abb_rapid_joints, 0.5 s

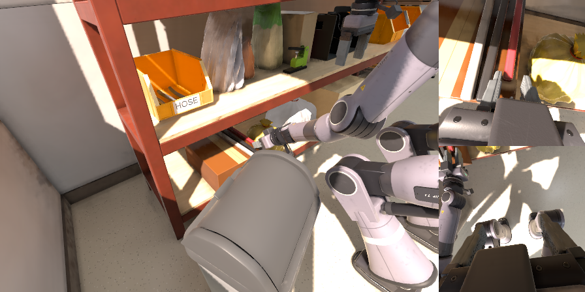R joints 87 11 -94 105 -94 87 -85, 341 1 500, 0 0 -100, 0 -100 0, 94. L joints 17 10 -38 45 -45 -18 82, 522 213 151, 77 0 -64, 0 -100 1, 34. Torso joints 115. Camera -24 750 713, 68 -41 -60, -56 -82 -7
T_ROB_R: MoveAbsJ [86.7,10.7,-93.6,105.3,-94.2,86.7,-85.2], vmax, fine, tool0;
T_ROB_R: g_MoveTo 94.0;
T_ROB_L: MoveAbsJ [17.2,10.1,-38.4,44.7,-45.4,-17.8,82.0], vmax, fine, tool0;
T_ROB_L: g_MoveTo 34.5;
Set_torso [114.6];

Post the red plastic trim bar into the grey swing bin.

T_ROB_L: MoveAbsJ [20.8,7.6,-36.8,37.8,-49.6,-14.5,84.4], vmax, fine, tool0;
